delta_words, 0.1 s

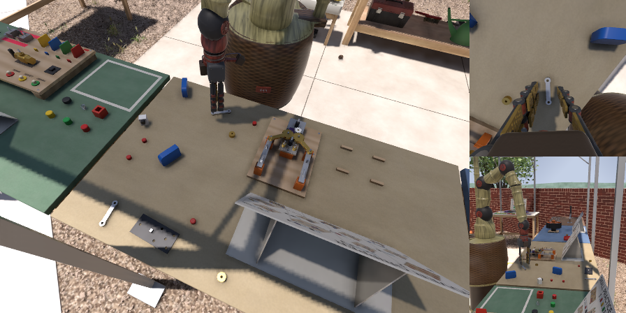R -47 597 632, -1 100 -1, -19 1 98, 40. Base. Camera 1501, 3 83 55, 100 -4 0

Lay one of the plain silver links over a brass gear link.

R right 16 down 28 away 3 tipaway 0 close 14 B500500500
